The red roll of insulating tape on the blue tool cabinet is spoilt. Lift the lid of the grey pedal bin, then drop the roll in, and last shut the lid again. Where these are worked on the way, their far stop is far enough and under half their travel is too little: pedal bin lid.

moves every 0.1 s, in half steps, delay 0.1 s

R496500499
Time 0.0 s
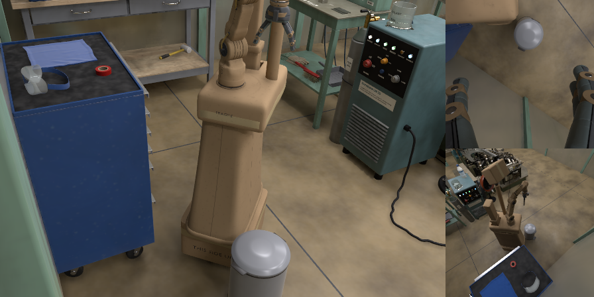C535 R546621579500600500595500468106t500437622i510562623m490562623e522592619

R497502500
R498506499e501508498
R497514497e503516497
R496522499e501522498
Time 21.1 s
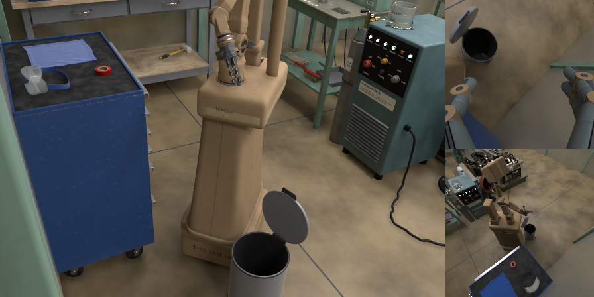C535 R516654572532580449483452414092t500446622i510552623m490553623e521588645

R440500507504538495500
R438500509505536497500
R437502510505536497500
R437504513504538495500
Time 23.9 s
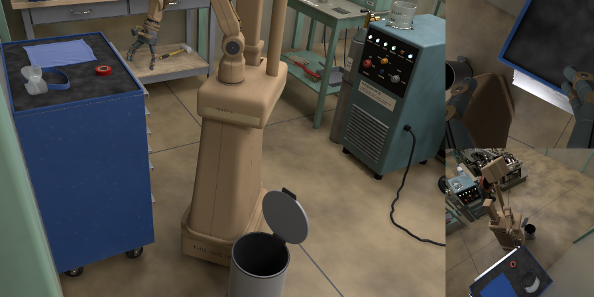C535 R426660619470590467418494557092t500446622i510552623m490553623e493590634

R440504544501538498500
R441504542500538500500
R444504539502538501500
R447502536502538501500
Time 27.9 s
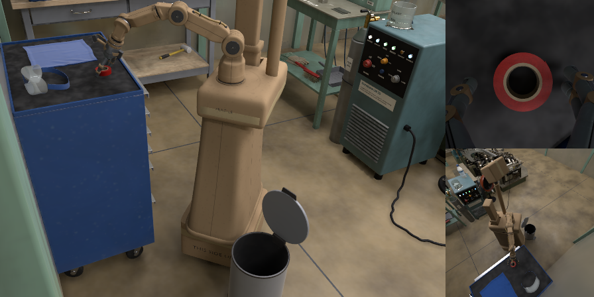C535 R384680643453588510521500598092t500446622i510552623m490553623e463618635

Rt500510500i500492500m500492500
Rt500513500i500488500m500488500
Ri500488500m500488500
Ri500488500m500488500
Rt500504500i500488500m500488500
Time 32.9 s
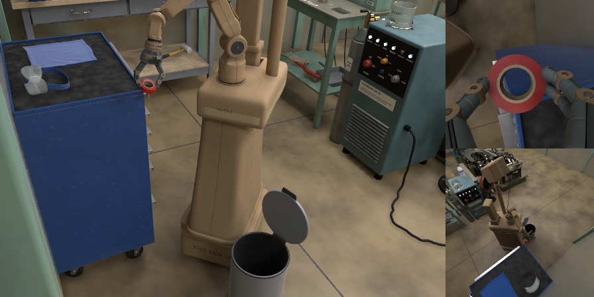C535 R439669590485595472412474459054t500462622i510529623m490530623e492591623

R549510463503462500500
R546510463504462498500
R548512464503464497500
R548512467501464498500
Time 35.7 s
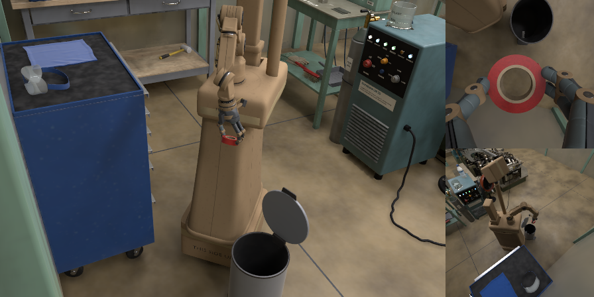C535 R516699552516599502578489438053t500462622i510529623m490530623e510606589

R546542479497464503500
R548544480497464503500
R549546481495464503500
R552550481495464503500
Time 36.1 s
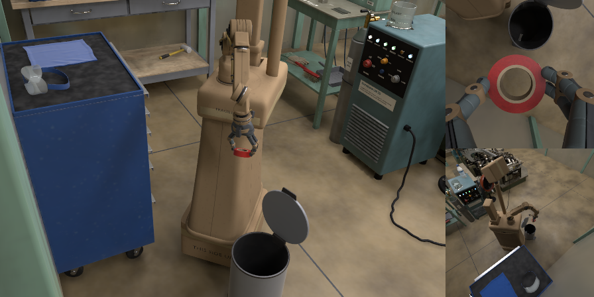C535 R527709547511599506592492463053t500462622i510529623m490530623e518615582

R554554482495464506500
R554558485495464506500
R551554488493466505500
R532534493494480501500
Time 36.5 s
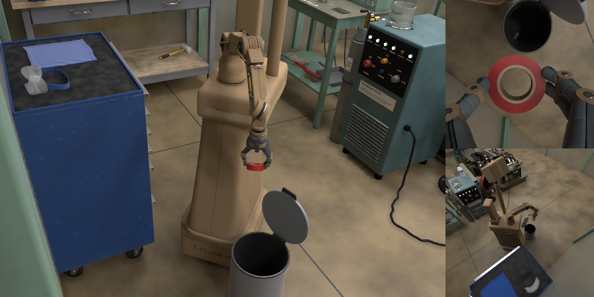C535 R539721544505600505599496491053t500462622i510529623m490530623e527628578

hold
R497500500498500499500
R497498500
hold
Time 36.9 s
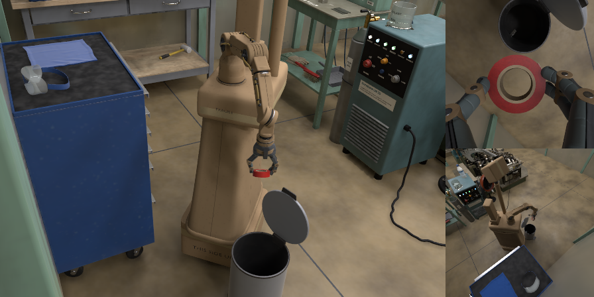C535 R544725543503600503600497500053t500462622i510529623m490530623e530632578

R501502498
R514518499497490503500
R530532499496482505500
R531530497495482503500
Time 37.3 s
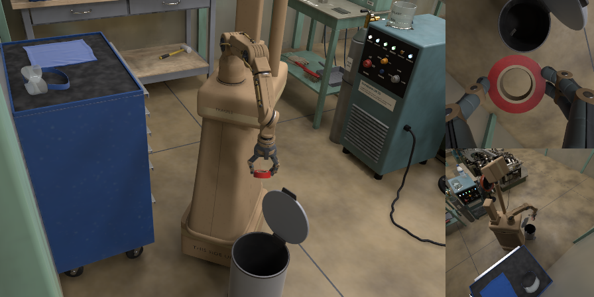C535 R545727543502600503600498503053t500462622i510529623m490530623e532634578

R521522499496488502500
R510512500498494499500
hold
hold
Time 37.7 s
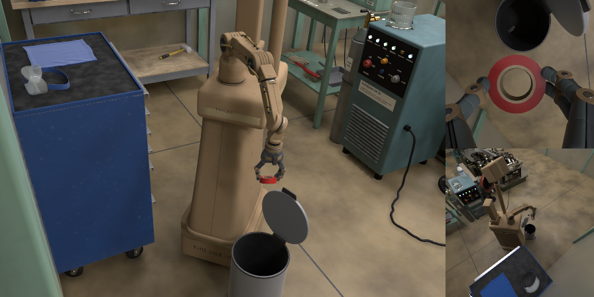C535 R550732542500600500599500512053t500462622i510529623m490530623e535639579

hold
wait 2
R496500502
hold
hold
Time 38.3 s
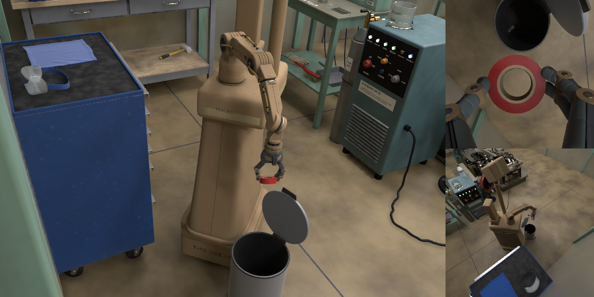C535 R550733542501600500599499513053t500462622i510529623m490530623e535639579

R499498502
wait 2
R497502500
R497508500e504510501
R499516502e504518501
R499522502e504524501
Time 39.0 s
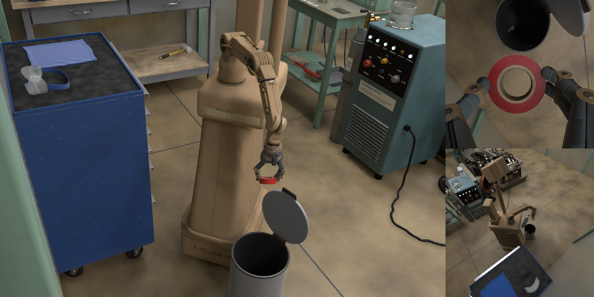C535 R550733543501600500599499513053t500462622i510529623m490530623e535640579

R498526499e502530501
R498532499e500536500
R497538500e502540501
R499544502e503546500
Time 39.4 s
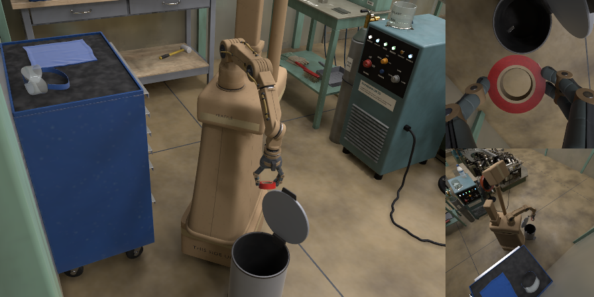C535 R550740543501600500599499513053t500462622i510529623m490530623e535646579

R499550502e503552500
R497554500e503556500
R497552500e503554500
R500546500e503550500
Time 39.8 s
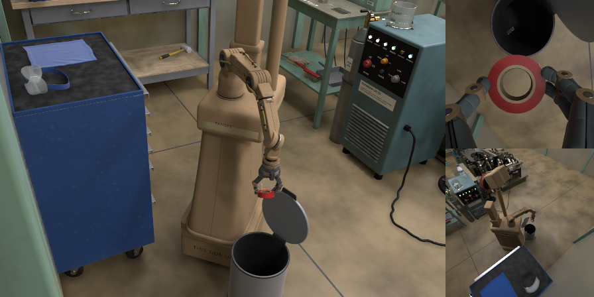C535 R550751543501600500599499513053t500462622i510529623m490530623e535658579

R500542500e502544501
R497544500e502546501
R497544500e502546501
R498542499e502544501
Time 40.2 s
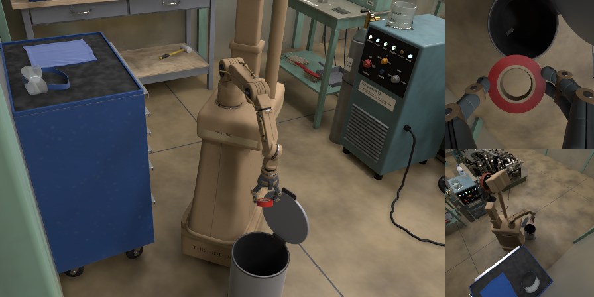C535 R550760543501600500599499513053t500462622i510529623m490530623e535668579

R500542500e502544501
R499544502e502546501
R499540502e502542501
R497540500e502542501
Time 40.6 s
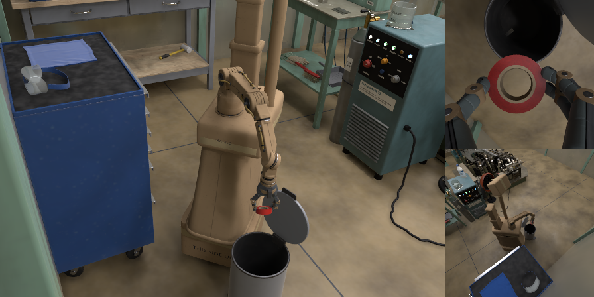C535 R550771543501600500599499513053t500462622i510529623m490530623e535678579

R498544499e502546501
R500546500e502548501
R499544502e502546501
R497542500e502542501
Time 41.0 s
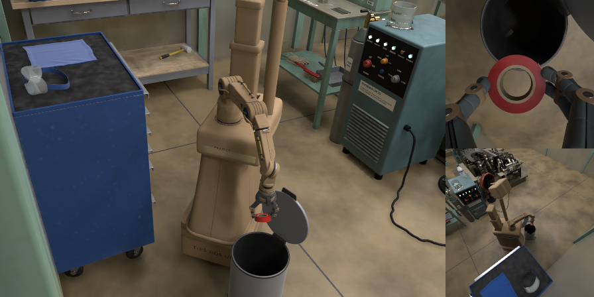C535 R550781543501600500599499513053t500462622i510529623m490530623e535688579

R498534499e502538501
R499538502e502540501
R499544502e502544501
R500544500e502546501
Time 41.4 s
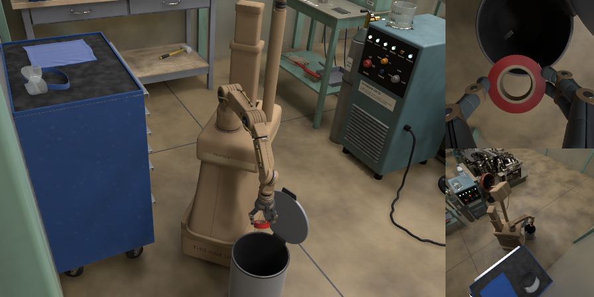C535 R550790543501600500599499513053t500462622i510529623m490530623e535697579

R500542500e502546501
R497542500e502544501
R497542500e502544501
R500544500e502546501
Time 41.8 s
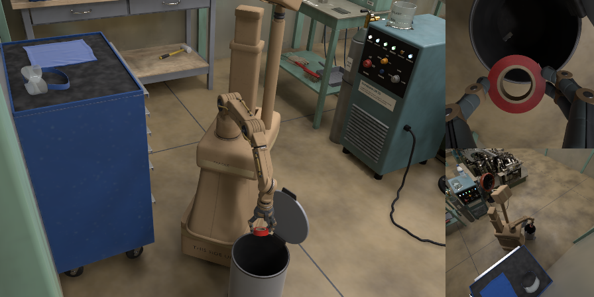C535 R550800543501600500599499513053t500462622i510529623m490530623e535707579

R500542500e502546501
R497542500e502544501
R497544500e502544501
R500544500e502546501
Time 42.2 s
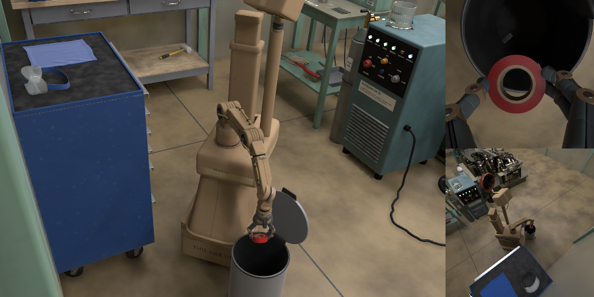C535 R550810543501600500599499513053t500462622i510529623m490530623e535717579

R500544500e502546501
R499542502e502544501
R499544502e502544501
R500542500e502546501
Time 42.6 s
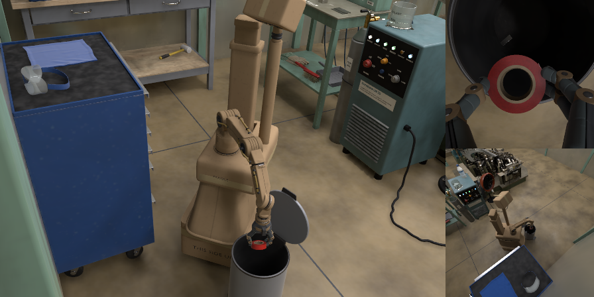C535 R550820543501600500599499513053t500462622i510529623m490530623e535726579

R498538499e502542501
R498532499e502536501
R499526502e501530498
R499520502
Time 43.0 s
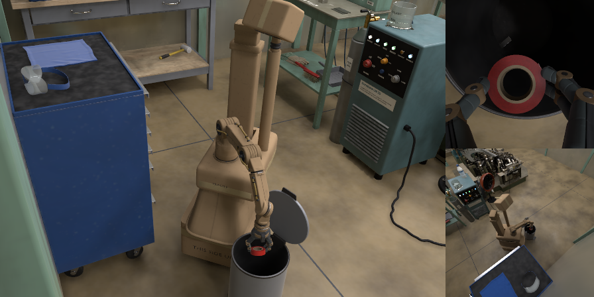C535 R550829542501600500599499513053t500462622i510529623m490530623e535735579

R500514500e502514501
hold
R499504502
hold
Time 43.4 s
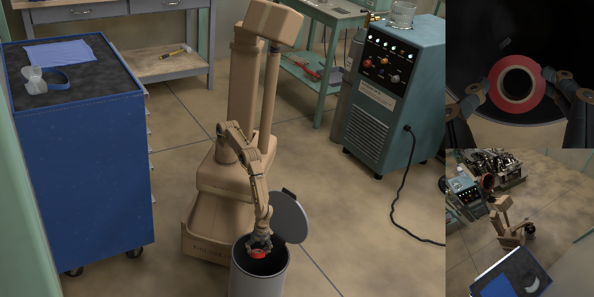C535 R550832543501600500599499513053t500462622i510529623m490530623e535738579

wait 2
Rt500509499i500494499m500493499
R498498499t500499500i500499500m500499500
Ri500501500m500501500
Rt500499500i500502500m500502500
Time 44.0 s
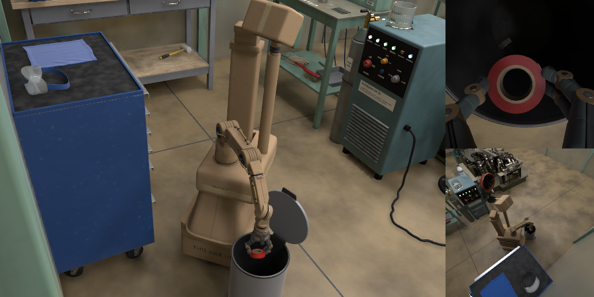C535 R550832543501600500599499513055t500460622i510529623m490530623e535738579

Rt500499500i500502500m500502500
Rt500498500i500503500m500503500
Rt500492500i500512500m500511500
Ri500513500m500512500
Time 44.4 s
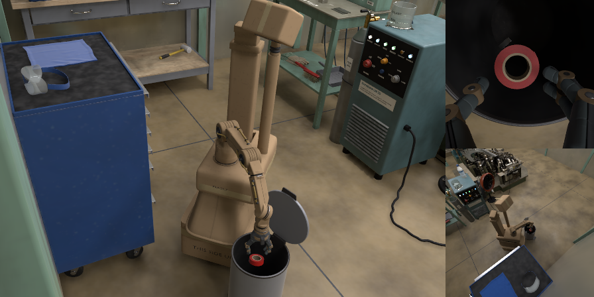C535 R550832543501600500599499513059t500459622i510531623m490533623e535738579

Rt500496500
Rt500501500
hold
hold
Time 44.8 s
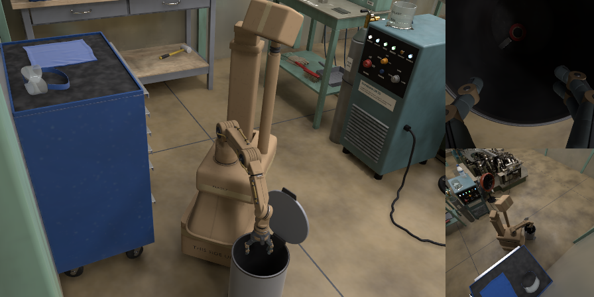C535 R550832543501600500599499513076t500454622i510544623m490544623e535738579

Ri500501500
R499498502
R499496502
R500496500
R502490501
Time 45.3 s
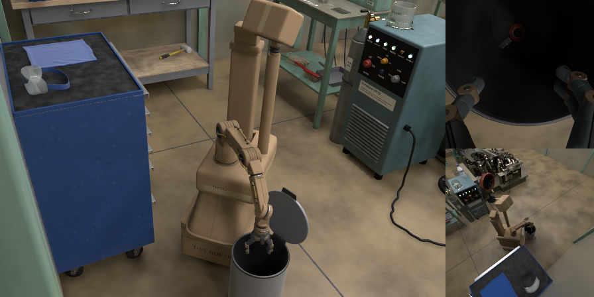C535 R550831543501600500599499513076t500454622i510544623m490544623e535738579

R502476504501500493500
R505458507502500486500
R507440511501500483500
R508422515503500481500
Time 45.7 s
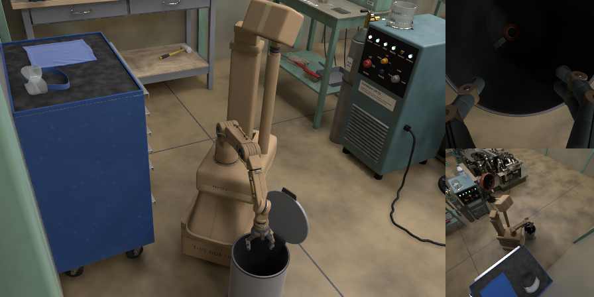C535 R551824544508600501599492513076t500454622i510544623m490544623e534732579

R512408517504498477500
R514400517505498475500
R514398517506500477500
R516400518505500478500
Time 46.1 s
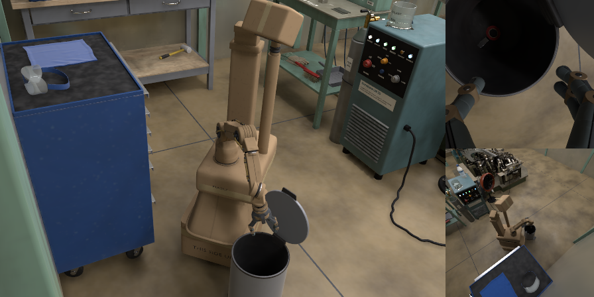C535 R554803547524597503596476513076t500454622i510544623m490544623e529715584

R519400521504500477500
R524400525505498478500
R525404529505498481500
R533414535504500483500
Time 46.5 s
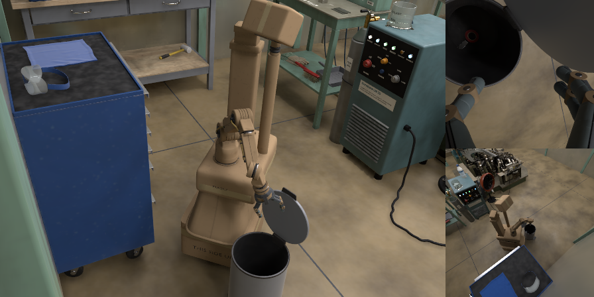C535 R559781553539592505591460512076t500454622i510544623m490544623e525702593

R546426548504500483500
R550448552503498487500
R549478551504498493500
R541500542
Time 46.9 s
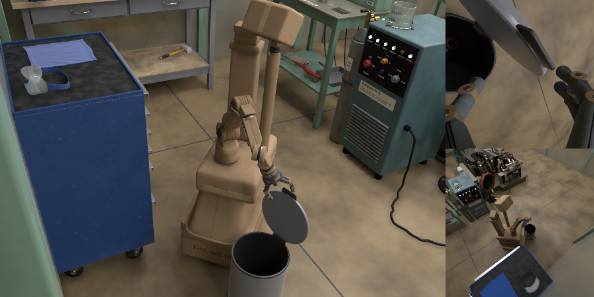C535 R569767563548587506587451512076t500454622i510544623m490544623e525694603

R530510530
R517510517
hold
hold
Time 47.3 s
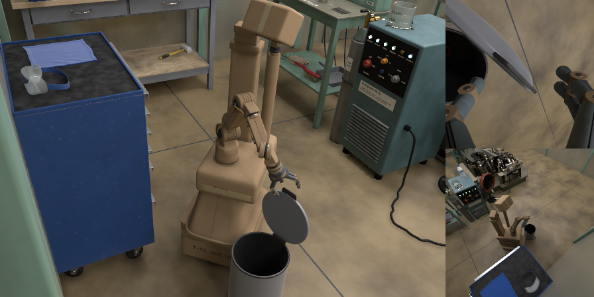C535 R575769569549587507586451512076t500454622i510544623m490544623e527693606

hold
R502512501t500505500i500496500m500495500
R503524503
R500528503i500496500m500495500
R497530500t500502500i500495500m500495500
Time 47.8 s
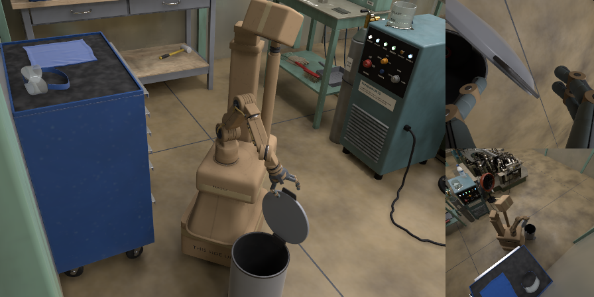C535 R576772569549587507586450512070t500458622i510542623m490541623e528694605

R495526496t500502500
R494518495498502499500t500502500m500498500
R489508491498504499500t500503500
R483502486500504497500i500497500m500496500
